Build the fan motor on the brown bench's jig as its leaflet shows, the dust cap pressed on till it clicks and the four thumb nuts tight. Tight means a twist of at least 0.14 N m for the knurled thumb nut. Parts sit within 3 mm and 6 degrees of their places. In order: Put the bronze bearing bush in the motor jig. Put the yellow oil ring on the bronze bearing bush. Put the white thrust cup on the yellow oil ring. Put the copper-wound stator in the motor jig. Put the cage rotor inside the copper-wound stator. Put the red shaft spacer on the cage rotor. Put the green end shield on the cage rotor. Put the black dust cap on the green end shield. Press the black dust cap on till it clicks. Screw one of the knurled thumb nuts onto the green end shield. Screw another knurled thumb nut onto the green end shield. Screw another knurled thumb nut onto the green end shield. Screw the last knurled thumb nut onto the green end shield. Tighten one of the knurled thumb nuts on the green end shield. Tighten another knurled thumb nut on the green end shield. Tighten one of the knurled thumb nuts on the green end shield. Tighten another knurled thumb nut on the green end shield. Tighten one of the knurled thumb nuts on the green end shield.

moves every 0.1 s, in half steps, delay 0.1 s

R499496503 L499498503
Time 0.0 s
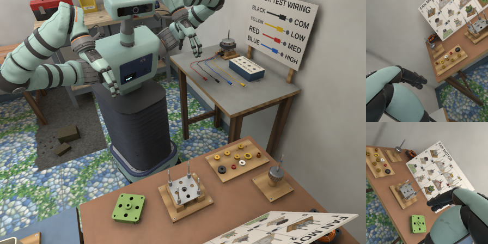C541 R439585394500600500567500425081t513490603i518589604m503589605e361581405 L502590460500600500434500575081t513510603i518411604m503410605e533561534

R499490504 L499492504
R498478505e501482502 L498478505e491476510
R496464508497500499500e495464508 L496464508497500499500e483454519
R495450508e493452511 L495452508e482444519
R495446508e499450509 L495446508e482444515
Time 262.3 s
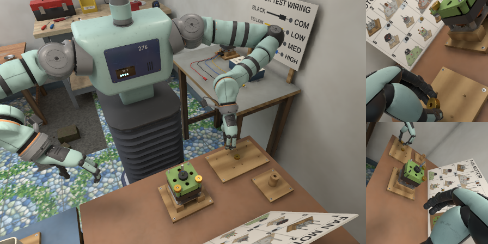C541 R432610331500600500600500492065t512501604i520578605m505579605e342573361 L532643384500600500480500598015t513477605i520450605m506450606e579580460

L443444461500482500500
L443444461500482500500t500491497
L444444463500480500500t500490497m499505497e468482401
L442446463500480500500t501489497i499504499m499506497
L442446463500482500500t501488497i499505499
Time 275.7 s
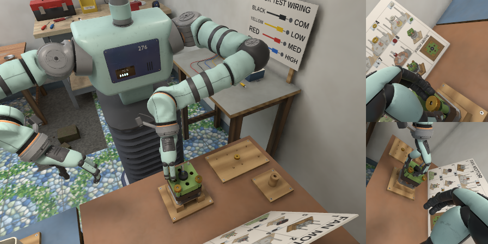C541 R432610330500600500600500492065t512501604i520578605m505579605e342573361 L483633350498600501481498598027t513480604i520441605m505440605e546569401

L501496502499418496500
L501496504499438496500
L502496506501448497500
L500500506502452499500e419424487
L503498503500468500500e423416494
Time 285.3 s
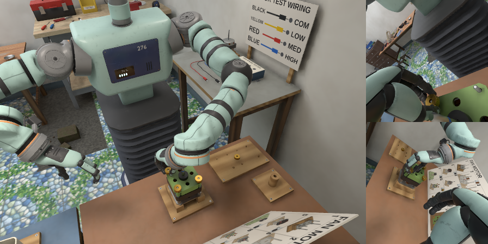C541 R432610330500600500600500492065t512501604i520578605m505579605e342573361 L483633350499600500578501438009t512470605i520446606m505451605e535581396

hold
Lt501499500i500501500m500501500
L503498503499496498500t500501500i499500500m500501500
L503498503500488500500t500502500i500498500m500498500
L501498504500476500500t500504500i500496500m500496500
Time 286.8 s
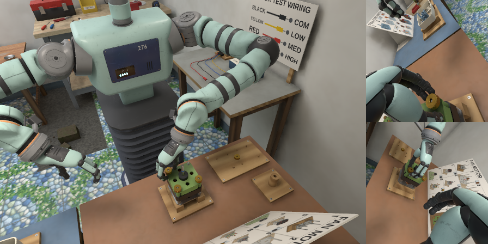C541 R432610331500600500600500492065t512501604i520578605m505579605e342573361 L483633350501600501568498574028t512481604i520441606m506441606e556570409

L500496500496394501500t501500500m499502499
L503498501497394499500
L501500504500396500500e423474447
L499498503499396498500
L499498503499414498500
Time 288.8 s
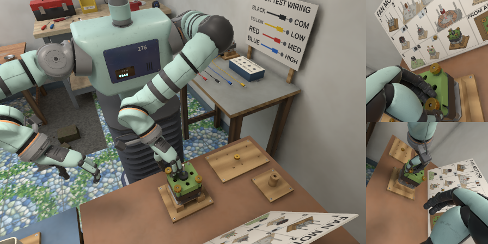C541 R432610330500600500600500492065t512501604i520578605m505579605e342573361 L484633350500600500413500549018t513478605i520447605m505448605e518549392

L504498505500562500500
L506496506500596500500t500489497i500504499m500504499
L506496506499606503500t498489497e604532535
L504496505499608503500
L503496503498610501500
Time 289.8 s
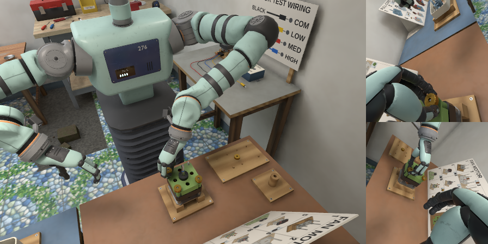C541 R432610330500600500600500492065t512501604i520578605m505579605e342573361 L484633351500600501558499581008t512470603i521448605m505450604e551555406

L498494501496564501500e518542504
L499496503498576501500
L501496504501594502500
L500496506501606504500i499507498
L500496506499608503500t501496499
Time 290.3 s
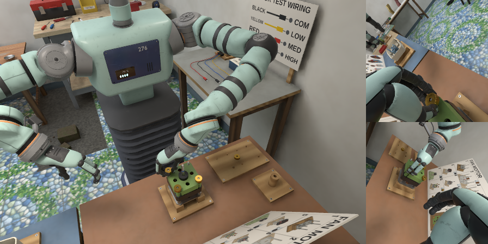C541 R432610330500600500600500492065t512501604i520578605m505579605e342573361 L484633350501600501596498528005t512468602i520447606m505453603e553567406

L498494507498608501500m500502500
L499494509500606500500e413544455
L503496508500576500500
L505498507499532498500i499506499
Lt502496499i499504499
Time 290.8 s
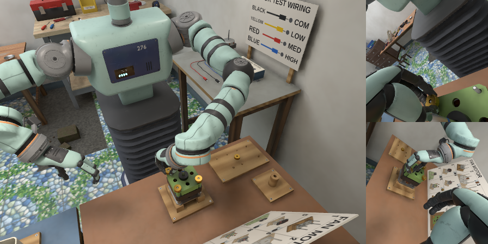C541 R432610330500600500600500492065t512501604i520578605m505579605e342573361 L483633350499600500578501438006t511470603i520449605m505454604e537580397

Lt502498499m501500500
Lt502498500i499502499
L505496507499498498500t501499500i500501500m501500500
L505496507499496498500t500499500i500501500m499500500
L506496506499490498500t500501500i500499500m500499500
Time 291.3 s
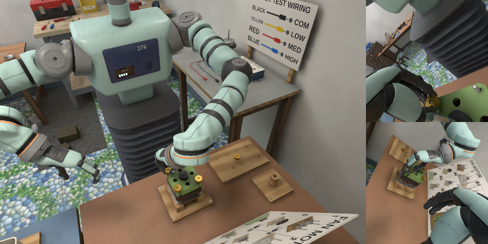C541 R432610330500600500600500492065t512501604i520578605m505579605e342573361 L483633350499600500578501438007t511471604i521449606m505453604e536580396

L506496506499482498500t500501500i500498500m500498500
L506498506499454498500t501502500i500497500m500497500
L504498505501418497500t501504500i500496500m500497500
L504498505500400500500t501508501i500493500m500491500
L504498505498394501500t502510501m501490500
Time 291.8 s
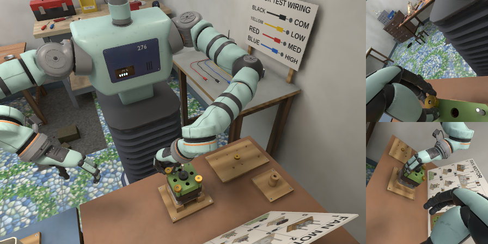C541 R432610330500600500600500492065t512501604i520578605m505579605e342573361 L483633351501600500598500479015t511474604i521445606m504448605e544581401

L503498503500394500500t502507501i499497500m501490500
L501498502500394500500t501502500m501497500
L499496503499398503500m500501500
L498496507497406503500
L498498507499406503500e499508496
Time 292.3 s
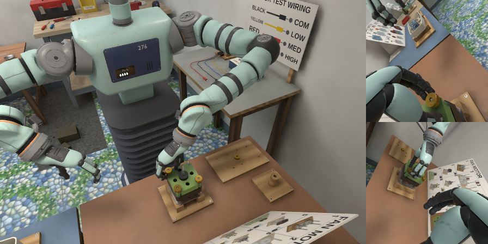C541 R432610330500600500600500492065t512501604i520578605m505579605e342573361 L484633350501600501572498569028t512481604i520441606m505440605e556569409

L499496504499400503500
L501496502496396501500
L498496501496394501500
L497496503498394501500
L499496503497394499500
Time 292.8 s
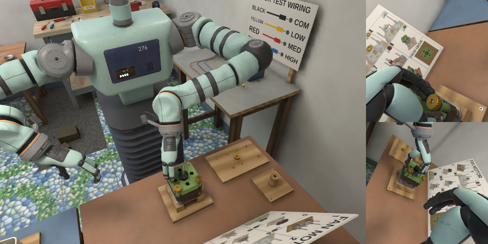C541 R432610330500600500600500492065t512501604i520578605m505579605e342573361 L484633350499600501494499600027t512480604i520441606m505441605e549570403

L501498504497406499500
L501496504499428498500
L501496504499442498500
L499500504500448500500e430440483
L501500504500458500500m500499501e409398490
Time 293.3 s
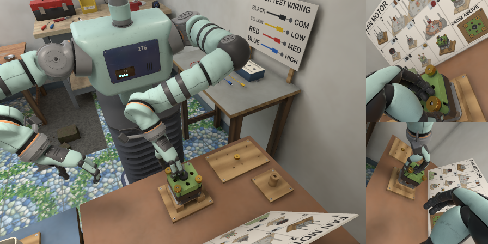C541 R432610330500600500600500492065t512501604i520578605m505579605e342573361 L483633350499600500422500562027t512480604i520441606m506442604e531562393

L504498505500476500500e435426498
hold
L509498507
hold
L507500508498498501500t500496500i500506499m498504500
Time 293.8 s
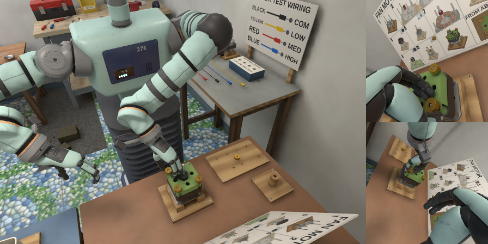C541 R432610330500600500600500492065t512501604i520578605m505579605e343573361 L483633350500600500414500550027t512480604i520441606m507442605e518548392

Li500507499m498506500
Lt500496500
Lt500496500i500504500m499503500
Lt500501500i500499500m499500500
Lt500497499i500501499m499501499
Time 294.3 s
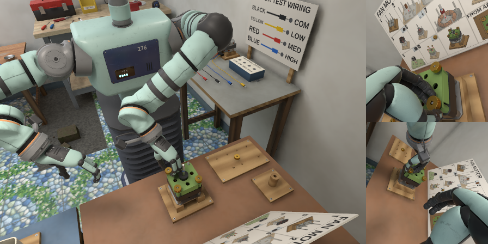C541 R432610331500600500600500492065t512501604i520578605m505579605e343573361 L484633351500600500413500550016t513477605i520447605m506449605e518548392

Lt501492498i499503499m499503499
Lt501489497i499505499m500504498
L505498502499516503500
L505498502499558503500i500505499
L505498502498594501500t500490498m500504499
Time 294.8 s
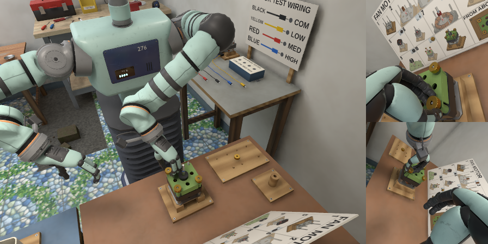C541 R432610331500600500600500492065t512501604i520578605m505579605e343573361 L484633350500600500419500559014t513476604i520448605m506451605e519548392

L503498503498606501500
L503498503498608501500
L503498503498610501500e594530549
L501498504500610500500
L499498504501608502500t501492498i499505499m499504499
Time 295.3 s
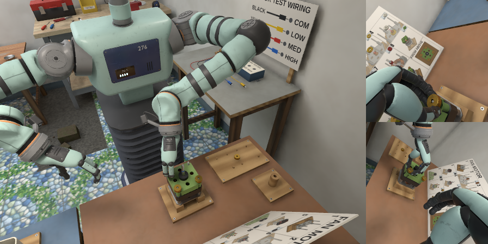C541 R432610330500600500600500492065t512501604i520578605m505579605e342573361 L484633350500600500505500600008t513471603i520449605m506453604e544556401

L500498506499600503500t501494498e523476523
L500498506499582503500t501494498m500503499
L499496504499564503500t501496499m501500499
L497496503496556501500t500499500i498507498m501498500e509518501
L495496504496562501500i498507498
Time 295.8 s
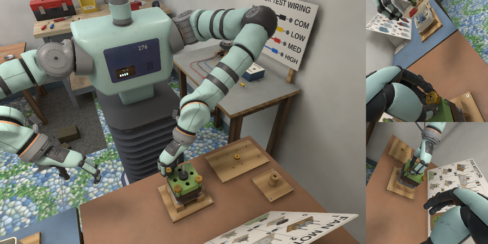C541 R432610330500600500600500492065t512501604i520578605m505579605e342573361 L484633350501600500574499567004t513468602i521446606m505456603e548549406

L498498507501582502500t501499500i498506498
L499496509501598502500t501497499i499506498
L497496510501606502500
L497494510501608502500t501494499i499509498m500502500
L500494511501608502500t501494498e422550456
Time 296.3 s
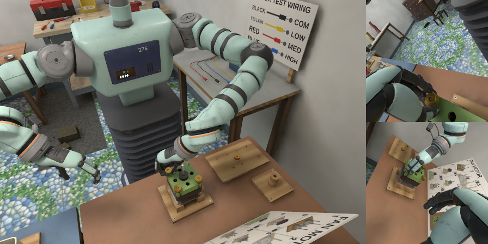C541 R432610330500600500600500492065t512501604i520578605m505579605e342573361 L483633350501600500599499488007t513469603i521447606m505453604e550572403

L503496508498594501500m500505499
L505498507497552499500t502496499i499504499e451518477
L505498509499516498500t502498500i499503499m501503499
Lt502499500i499502499
Lt502499500m501500500
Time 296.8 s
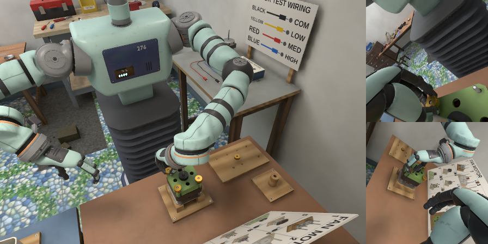C541 R432610330500600500600500492065t512501604i520578605m505579605e342573361 L483633350498600500578501438007t511471604i521450606m505454605e536580396

Lt502499500i500501500m500501500
Lt500499500i500500501m500501500
L508498505499494498500t500500499i500499500m500501499e501512502
L508498504499486498500t500501500i500498500m500500499
L506498504501470497500i500497500m500500499
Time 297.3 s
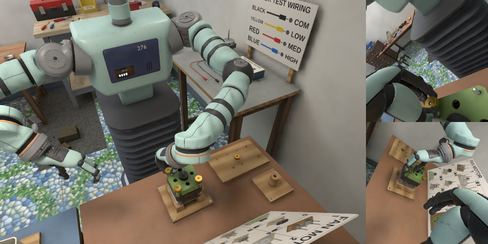C541 R432610330500600500600500492065t512501604i520578605m505579605e342573361 L483633351499600500580501440010t511473604i520449606m505451606e537581397

L506498504501436497500t500502500i500496500m500499499
L506498504499406498500t501507500i500493500m500492499
L506498504499394498500t501509500m500490499
L505498502500392500500t501505500m500491499
L503498501498394501500
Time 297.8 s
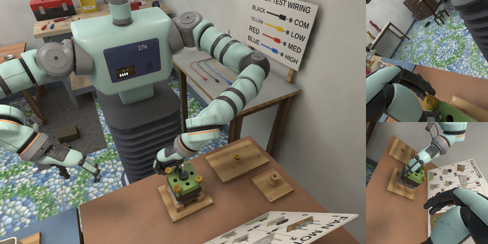C541 R432610331500600500600500492065t512501604i520578605m505579605e342573361 L484633351501600500600499499023t511478604i520443606m505443605e551581406

L499496503498396501500m501500501e532456523
L499496504499398503500t501500501
L499496504499398503500
L499496504497398503500
L501496502495396504500t501500500
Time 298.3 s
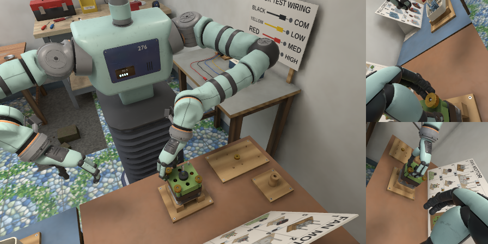C541 R432610330500600500600500492065t512501604i520578605m505579605e342573361 L484633351501600502548498588029t512481605i520441606m506437606e557572410

L503498501496394501500m498505499
L501498502498394501500
L499496503498394501500
L499496503497398499500e413456448
L499496503499418498500e419444459
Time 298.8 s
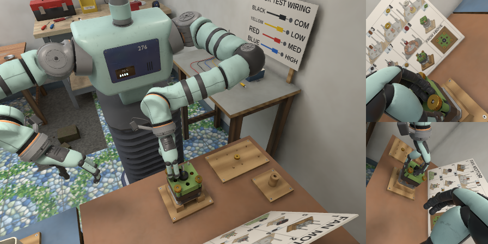C541 R432610330500600500600500492065t512501604i520578605m505579605e342573361 L484633350498600500460499592027t512481605i521441606m505441605e543571399

L501496504499434498500
L500498506500442500500m500499500e416420479
L501498504500454500500e399386490
L505496502498476501500e434428498
L509496501498492501500
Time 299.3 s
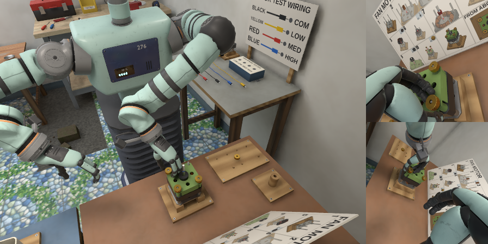C541 R432610331500600500600500492065t512501604i520578605m505579605e342573361 L483633351500600499413500550026t512481605i520441606m505444605e520550392

Lm500497501
Lm500496501
Lt500496500i500505500m500500501
Lt500495500i500506500m500504501
Lt500495500i500506500
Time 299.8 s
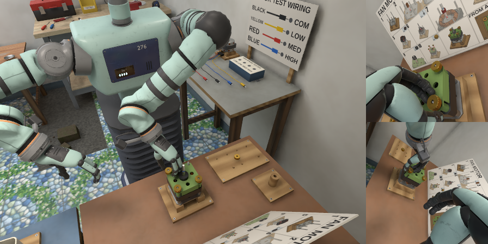C541 R432610331500600500600500492065t512501604i520578605m505579605e343573361 L484633351500600499413501548022t513479605i520443606m505446605e517547392

Lt500495500i499505500m500503500
Lt500496499i499502499m500501499
Lt501492497i499503498m500502498
Lt501488496i499504498m500503498
Lt501489497
L503498501500512500500i500505499m500502499
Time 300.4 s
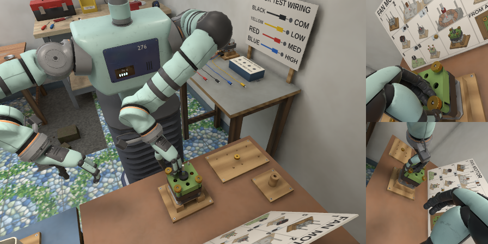C541 R432610331500600500600500492065t512501604i520578605m505579605e342573361 L484633351500600499413500549015t512477604i520448605m505451604e517547392

L502498499500550500500
L502498499498590501500t502489498
L503498501498606501500
L503498501498608501500i499504499m500502500
L501498502498608501500i499506499m500502500
